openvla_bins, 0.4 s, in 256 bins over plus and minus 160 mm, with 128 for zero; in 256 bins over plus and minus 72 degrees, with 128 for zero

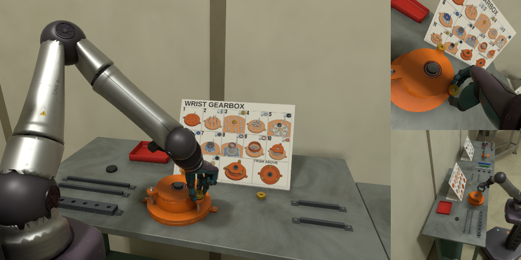R 8 186 900, 1 93 36, 48 -33 82, 30, tips 14 24 124, 25 68 125, 6 69 125, -9 40 61, -21 39 54. Base. Camera 586, -1 -93 -36

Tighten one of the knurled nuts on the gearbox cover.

128 128 128 128 116 123 81 128 128 128 127 129 129 128 129 128 127 128 131 128 128 131 128 128 128
